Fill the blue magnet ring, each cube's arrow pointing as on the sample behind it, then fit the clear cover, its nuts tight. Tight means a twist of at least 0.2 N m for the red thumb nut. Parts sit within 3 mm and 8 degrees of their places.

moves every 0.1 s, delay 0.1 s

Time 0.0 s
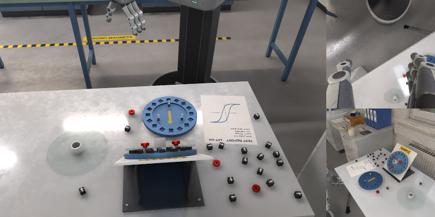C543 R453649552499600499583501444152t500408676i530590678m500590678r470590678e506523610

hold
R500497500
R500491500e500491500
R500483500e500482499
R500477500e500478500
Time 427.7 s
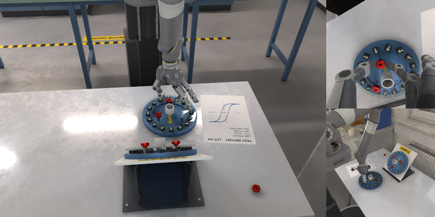C543 R505701480499600499595500469032t500471676i530614665m500527678r470613666e501544439

R500499501500455501500i500508494r500509493
R500499500500455500500
R499500500500455500500i500503497r500503498
R499501500500455501500e536502515
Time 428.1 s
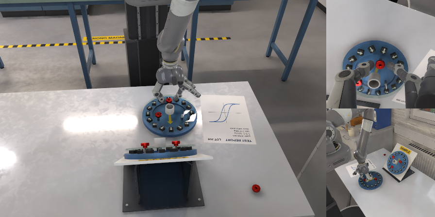C543 R505701480500600498593500538033t500471676i530624658m500527678r470624658e518542444

R500501500499459501500
R500500500499475500500r500501499
R500499500500492500500
hold
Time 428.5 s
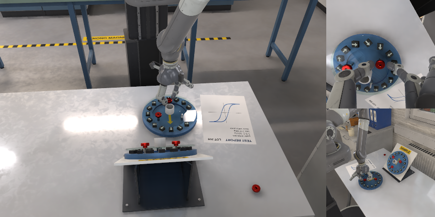C543 R505701479501600498564501577033t500471676i530624657m500527678r470623659e531543449

hold
Rt500504500m500496500
Rt500505500m500495500
hold
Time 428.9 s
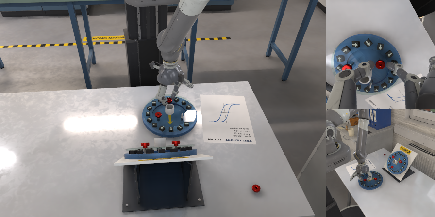C543 R505701479501600498564501577030t500472676i530624657m500525678r470623659e531543449

Rt500501500m500499500
Rt500506498i500498502m500491497r500500499
Rt500513495i500495504m500480492r500497503
R500500500500503500500t500519493i500493506m500472488r500493506
R500500500500519500500t500517493i500492506m500475489r500492506
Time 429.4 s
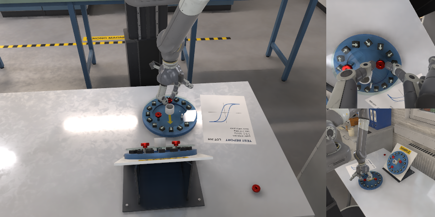C543 R505701479501600498564501577022t500475675i530623658m500521677r470620661e531543449

R501500499500537500500t500517494i500492506r500491506
R501499499500544500500t500516494i500492506m500477490r500493505
R501499499500545500500i500492505m500478491r500492505
R501500499500545500500i500492505r500492505e460500486
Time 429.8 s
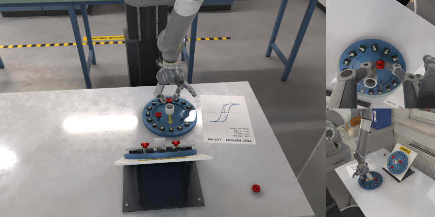C543 R505701480499600498592501540021t500476675i530613665m500520677r470611668e522543445

R500499499500545499500t500515495i500492505e458501487
R500499499500545499500i500492505m500479492r500494503e460502489
R500499499500542500500i500492504r500495502e463503492
R500499499500525500500t500514495i500491504m500480492r500495502e476501496
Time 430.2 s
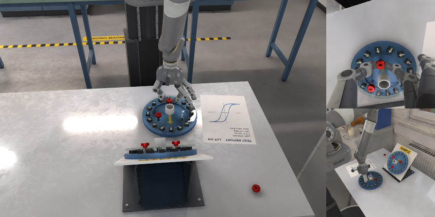C543 R506701480498600499596501471021t500476675i530604671m500520677r470603673e506543440

R500499499500508499500i500493503r500495502e491500499
Rt500513496m500481493r500495502e498499500
Rm500482493
Rt500510497m500486495r500499501
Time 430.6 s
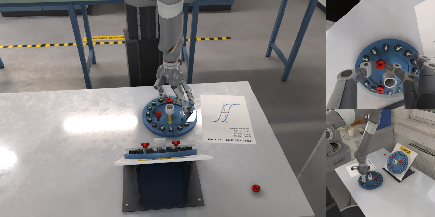C543 R506701480498600499586501449021t500476675i530595675m500520677r470596676e499544439

Rt500504499i500501500m500495499r500501500
Rt500499500m500501500r500502499
Rt500498500m500502500
Rt500497499m500503499
Rt500497499m500503499
Ri500501499m500503500r500502499
Rt500499500i500505497r500505497
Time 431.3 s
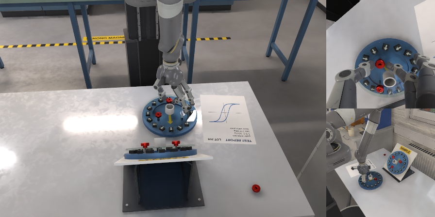C543 R506701479499600499587501450028t500472675i530596675m500523677r470597675e499543439

R499500501500496500500i500516491m500502501r500515492
R499500501500481500500i500517490m500502501r500516490
R500500501500464500500i500519488m500502501r500516490
R501500501500456501500i500514490r500513490e536497509
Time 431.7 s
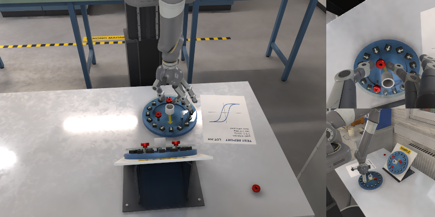C543 R505701480499600499595501468031t500471675i530611667m500526678r470611667e502543439

R501500500500455501500t500499500r500510493e536498510
R500500500500455500500i500506495m500501500r500507494e537499512
R499500500500456500500r500504497e537501513
R500500501499456500500e536502515
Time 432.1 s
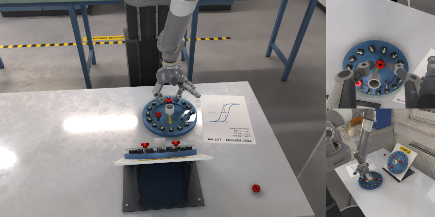C543 R505701480500600498593501537033t500471675i530623658m500527678r470623658e518542443

R500500500499459500500r500504497e534503515
R500500500500475501500r500502498e522502510
Re508500504
R499501500500500500500
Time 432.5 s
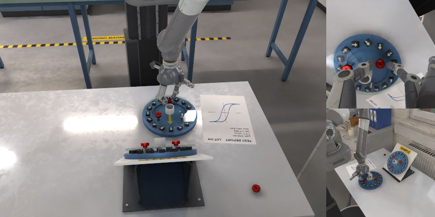C543 R505701479501600498565501576034t500470675i530624657m500527678r470624658e530543449

Rr500502498
hold
Rt500503501m500495500r500502498
Rt500504501
Rm500495500
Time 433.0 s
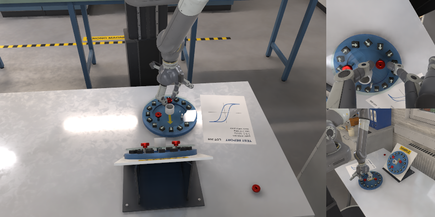C543 R505701479501600498565501576033t500471675i530624657m500527678r470622659e530543449

Rt500505500m500496500
Rt500506498i500499501m500491497r500502498
Rt500510496i500493506m500483494r500498501
R500499500500503500500t500512495m500481492r500494505
R500499500500519500500t500510496i500492506m500483493r500492506
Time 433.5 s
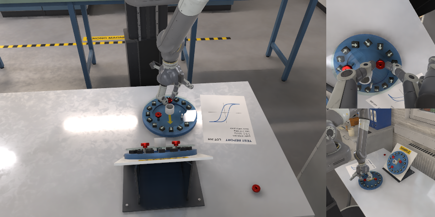C543 R505702479501600498565501576022t500475676i530623659m500521678r470620661e530543449

R499499500500536500500t500510497i500492506m500483494r500494504
R499499499500544500500i500492506r500495503
R499499500500545500500t500511497i500492505m500482494r500499501
R500499500500545500500i500492505r500502499
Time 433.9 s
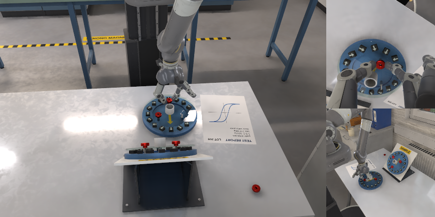C543 R505702480500600498592501539021t500476675i530613666m500521678r470607671e521543445

R500499500500545500500t500510497i500492505m500483494e461500489
R499499500500544500500t500509497i500492505m500485495e459502490
R499499500500541499500t500507497i500492504m500487495e463502492
R500499500500525499500t500506498m500489496e477502495
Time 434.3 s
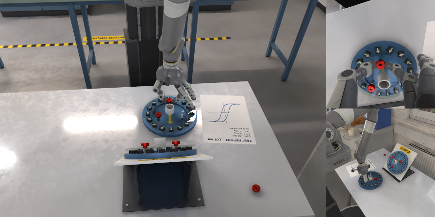C543 R505701480498600499596502471021t500476676i530603672m500521678r470608670e505543440

R500499500500508500500t500505498i500496502m500490496e491500498
Ri500496502m500491497e498500499
hold
Rt500506498m500490496
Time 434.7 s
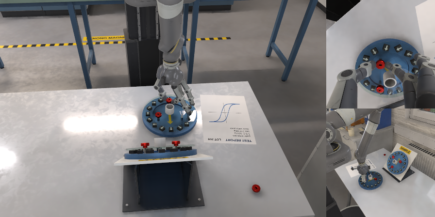C543 R506701480498600499587501450022t500476676i530597675m500521678r470608670e499544438

Rt500505498i500499500m500492497
Rt500502499i500501500m500497499
Rt500499500m500501500
Rt500498500m500502500
Rt500496500m500503500
Rt500495500m500504500
Rt500497500i500502499m500504500r500501499
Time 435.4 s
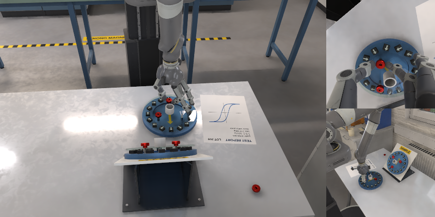C543 R506701480498600499587501451026t500473676i530596676m500523678r470608670e499544438

Ri500514492r500508494
R500500500500497500500i500520487r500512491
R500500500500481500500i500520487
R500500500500464500500i500515489r500509492
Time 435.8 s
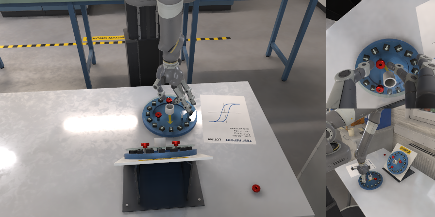C543 R506701480498600499588501452033t500471676i530607670m500527678r470614666e500544439

R501500500500457500500i500510492r500506495
R500500500500456500500i500506495r500505496
R500500500500455500500i500504497e535499512
R500500500500455501500e535500513
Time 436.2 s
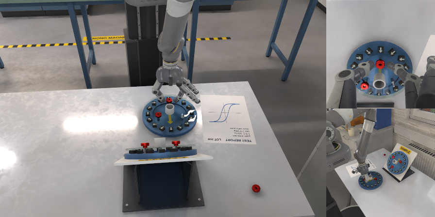C543 R505701480500600498599501511033t500471676i530623659m500527678r470622660e514542442

R500500500500456501500e537501515
R500501500500460500500e534503515
R500501500500475500500e521503510
Ri500502498e508501504
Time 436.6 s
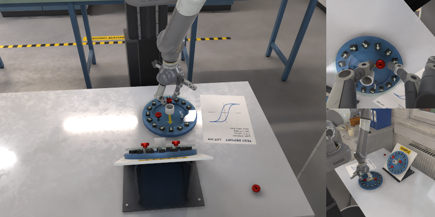C543 R505702479501600498571500571033t500471676i530623658m500527678r470625657e529543448

hold
hold
Rt500504500i500502498m500495500
Rt500505500m500494500
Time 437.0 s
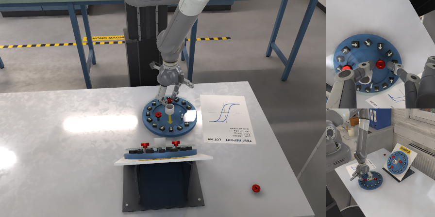C543 R505702479501600498565501576033t500471676i530623659m500527678r470625657e531543449

hold
Rt500501500m500498500
Rt500505498i500501499m500491497r500498502
Rt500511496i500497502m500483493r500494505
R500499500500503500500t500514495i500493505m500478491r500493506
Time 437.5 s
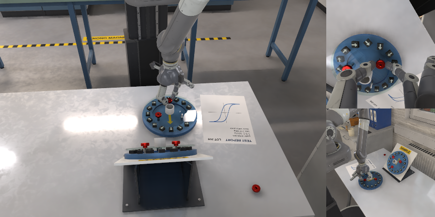C543 R505702479501600498565501576023t500475675i530622660m500521678r470624658e531543449

R500499500500519500500i500492506m500480492r500492506
R500499500500536500500i500495504r500492506
R499499500500544500500i500498501r500492506e465497486
R499499500500545500500t500512496i500499500m500482493r500492505e462498486
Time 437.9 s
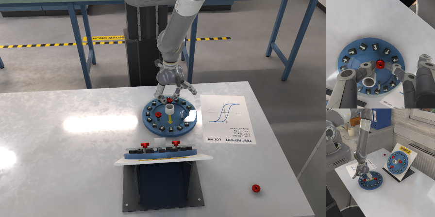C543 R505702479500600498588501547021t500476675i530609670m500520677r470614665e525543446

R499498500500544500500r500492505e462499487
R499498500500544500500t500511496i500495503r500492505e462501488
R500499500500545500500i500493504m500483493r500492505e462502490
R500499500500542500500t500510497i500493504m500483494r500492504e464503493
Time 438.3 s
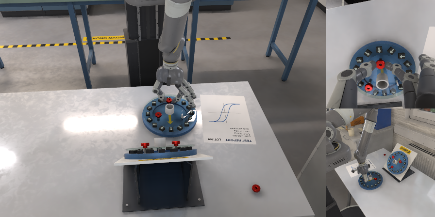C543 R505702480498600499598502479021t500476675i530606671m500520678r470605671e509543441

R500499500500525499500m500484494e477501496
Ri500496502e492500499
Rt500510497i500496502r500496502
Rt500509497m500485495
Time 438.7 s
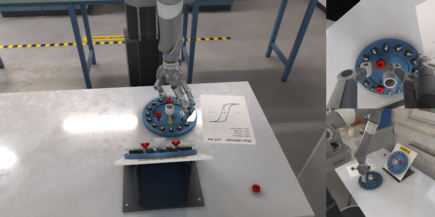C543 R506702480498600499587501450021t500476675i530600674m500520678r470598675e499544439

R500499500500500500500t500507498m500489497r500498501
Rt500502499i500501500m500496499r500501499
Rt500499500i500502499m500501500r500503499
Rt500498500m500502500
Rt500497500m500503500
Rt500496500m500503500
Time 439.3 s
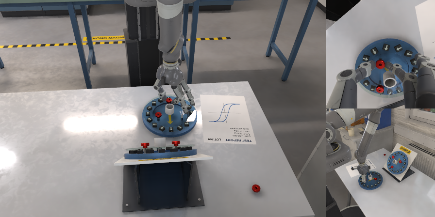C543 R506701480498600499587501450026t500474676i530600675m500523678r470599675e499544439

hold
Rt500498500i500510494m500503500r500510494
Ri500516490r500518488
Ri500516490m500502500r500520487
R500500500500497500500i500515489r500516489
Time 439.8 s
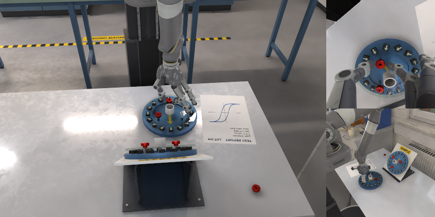C543 R506701480498600499587501450032t500471676i530611668m500526678r470610668e499544439

R500500501500481500500i500510492r500510492
R500500501500464500500
R500500501500456500500i500505496r500503497e535497508
R500500500500455500500i500504496r500503497e535498510
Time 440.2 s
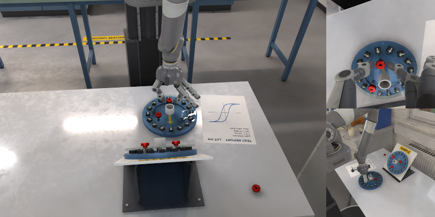C543 R505701480499600499599501485033t500471676i530621660m500527678r470620661e506543440

R499500500500456500500e536499511
R499500500500456501500e536500513
R500500500499456501500r500503497
R501500500499459500500
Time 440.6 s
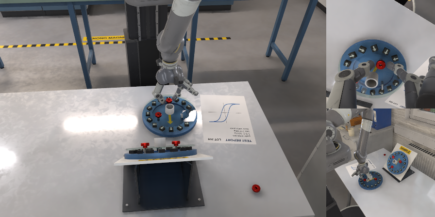C543 R505702480500600498585501552033t500471676i530624657m500527678r470619662e521543445

R501500500500475500500r500503497
R500500500500492501500r500506495
hold
R500500500500501500500r500508493
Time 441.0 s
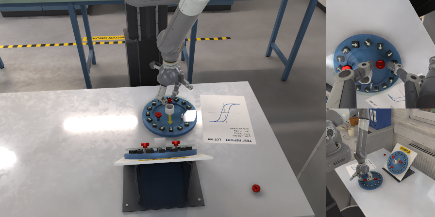C543 R505702479500600498565501576033t500471676i530625657m500527678r470620661e531543449

Rr500503497
hold
Rt500504500m500495500
Rt500505500m500494500
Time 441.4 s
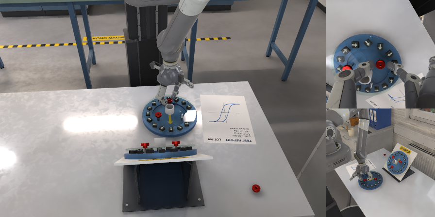C543 R505702479501600498565501576033t500471676i530625657m500527678r470624657e531543449

hold
Rt500501500m500498499
Rt500504499i500498502m500492497r500498502
Rt500510497i500493506m500484494r500493506
R500500500500503500500t500514495m500478492
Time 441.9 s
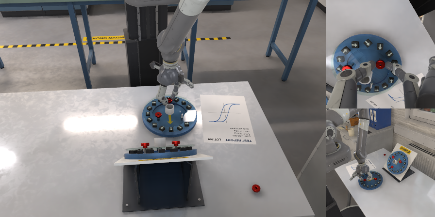C543 R505702479501600498565501576024t500475676i530624657m500521678r470624658e531543449

R499500500500519500500i500492506m500479492r500492506
R499500500500536500500i500492506r500492506
R499500500500544500500t500512496i500492506m500482493r500492506e463499484
R499500500500545500500i500492505r500492505
